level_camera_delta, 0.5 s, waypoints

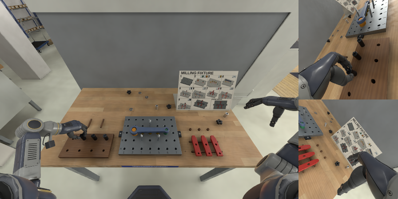R 538 437 318, 0 100 0, -43 0 90, 96, tips 15 -12 123, 21 106 124, 4 106 125, -13 107 122, -28 104 102. L -404 616 299, 0 100 0, -71 0 -70, 14, tips 15 -31 124, 23 -61 125, 6 -60 125, -10 -40 60, -21 -40 55. Base. Head 0 46. Camera 1531, 0 72 70, 100 0 0

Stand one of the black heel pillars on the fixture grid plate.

R500500500500500500500t500500500i500500500m500500500r500500500l500500500 L500478500500500500486t501486496i499506498m500508497r500500497l500499496 B500500500
